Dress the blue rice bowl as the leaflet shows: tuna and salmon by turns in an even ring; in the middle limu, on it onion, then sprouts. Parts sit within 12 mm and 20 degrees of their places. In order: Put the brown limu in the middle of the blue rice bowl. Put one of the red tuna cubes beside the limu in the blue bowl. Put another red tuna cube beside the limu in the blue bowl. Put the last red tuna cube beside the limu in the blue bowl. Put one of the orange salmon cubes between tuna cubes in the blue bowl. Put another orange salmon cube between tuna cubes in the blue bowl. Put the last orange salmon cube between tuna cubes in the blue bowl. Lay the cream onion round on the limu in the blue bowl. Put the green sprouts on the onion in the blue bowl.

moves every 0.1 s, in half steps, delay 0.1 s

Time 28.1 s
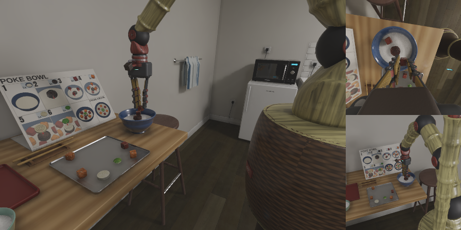C521 R468561438499600500594500465021e538424397

R521516510500508498500
R510506502
hold
R503496496
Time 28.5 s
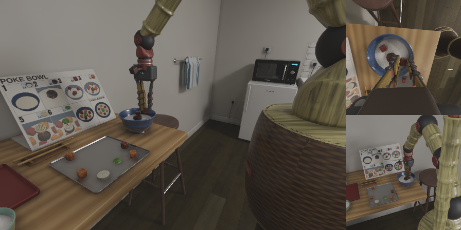C521 R472564440500600499592500461021e539425399

hold
hold
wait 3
R503496494
hold
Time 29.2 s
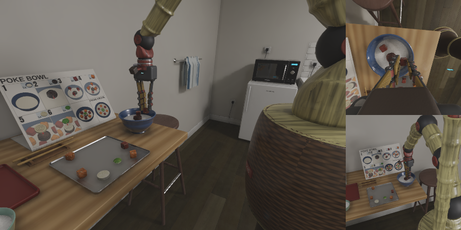C521 R472564440500600500592500461021e539425399

hold
hold
R500508498
R501520496
R503532496
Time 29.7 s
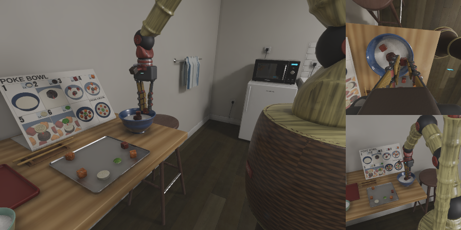C521 R472565440500600500592500461021e539425399

R500534498502500502500
R502528498
R503520496502500500507
R503510496
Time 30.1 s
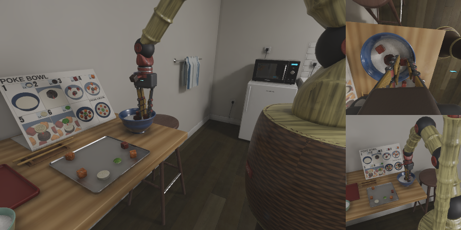C521 R471573440500600500592500461021e536429401

R502502498500500500500
hold
hold
hold
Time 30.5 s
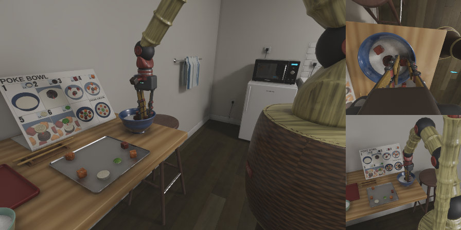C521 R472574440500600500592500461026e536430401

hold
hold
R503480496
R501466496
R498456489500504500500
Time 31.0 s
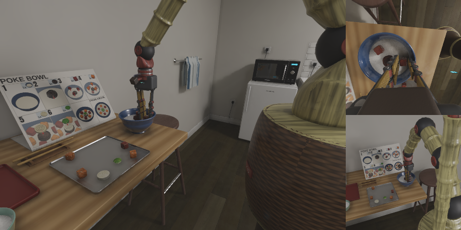C521 R472574439500600500592500461028e536430401

R496460477500506500509
R482466454500510500500
R470476430500512500500
R460488412500514500500
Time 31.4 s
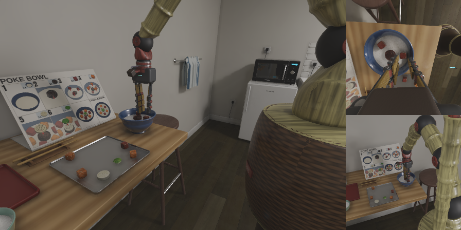C521 R470566435500600500590500457028e538425397

R458498405500514500500
R460512404498514500500
R463526408498514500500
R470542426500514502500
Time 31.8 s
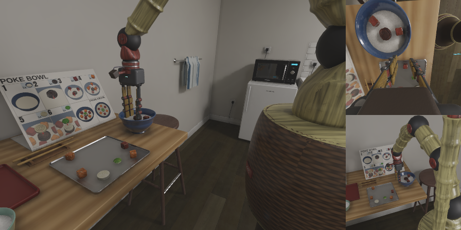C521 R461566416500600501585500448037e533425387

R477552443500512502500
R489548468498510502500
R498536487498508502500
R502518500
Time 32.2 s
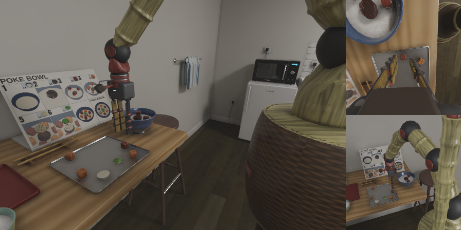C521 R455576403500600501580500440037e526432382

R502504500500502500500
R502496500
hold
hold
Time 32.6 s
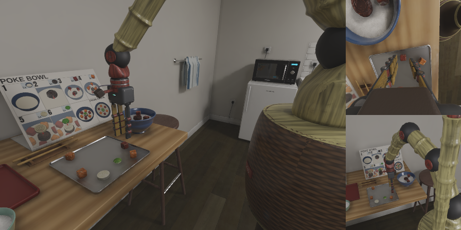C521 R455579403500600500579500439037e525433382

hold
hold
R504498503
hold
hold
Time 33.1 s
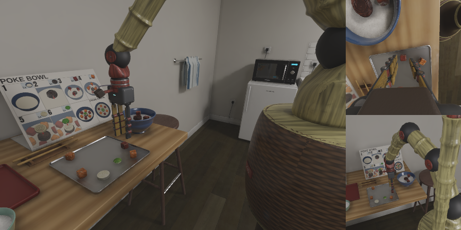C521 R455579403500600500579500439037e525433382

R502496500
hold
R502498500
R502508500
R500520500
R500530500500498502500
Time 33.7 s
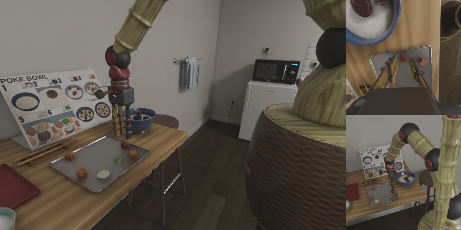C521 R455581403500600500579500439037e525434382

R500536498
R502530500
R502520500500500500500
R504508501
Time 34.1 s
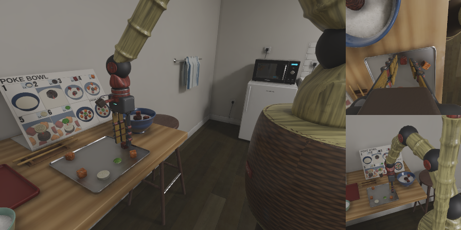C521 R454588403500600500580500439037e522439383

hold
R502496500
hold
R502498500500500500481
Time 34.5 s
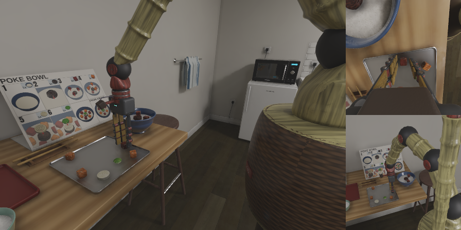C521 R455589403500600500580500439037e521440383

hold
hold
hold
R502496498
hold
